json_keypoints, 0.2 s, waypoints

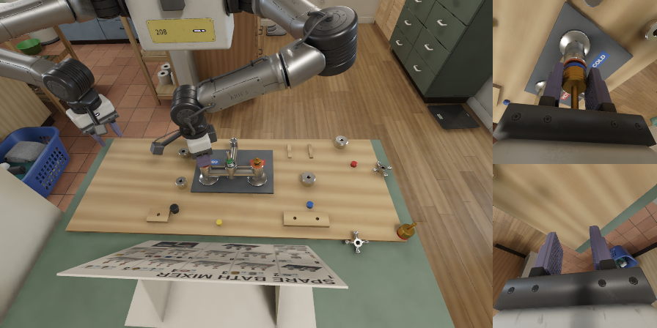R 417 -178 1020, 0 0 -100, 76 -65 0, 40. L 457 88 973, 0 0 -100, -93 -38 0, 32. Base. Camera 889 252 1485, -62 -6 -78, -4 100 -5
{"right": {"points": [416.9, -177.8, 1139.5, 393.9, -158.2, 1019.6, 439.3, -197.1, 1019.5]}, "left": {"points": [456.9, 88.9, 1093.1, 432.9, 78.8, 973.1, 480.9, 98.2, 973.0]}, "base": [0.0, 0.0, 0.000]}

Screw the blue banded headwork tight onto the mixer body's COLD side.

{"right": {"points": [417.0, -177.1, 1139.1, 394.0, -157.5, 1019.2, 439.4, -196.3, 1019.1]}, "left": {"points": [457.5, 90.2, 1093.1, 433.0, 89.1, 973.1, 481.9, 90.5, 973.0]}}
